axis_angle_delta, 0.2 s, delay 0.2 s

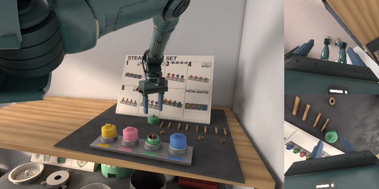R 431 -552 884, 0 0 -100, -22 98 0, 59. L 398 124 1057, 0 0 -100, 0 -100 0, 110. Base. Camera -245 -308 1141, 93 -27 -26, -28 -96 -1

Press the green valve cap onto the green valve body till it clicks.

right position: 0.2 0.0 -2.4; gripper: 5.6
base: 0.0 0.0 0.0
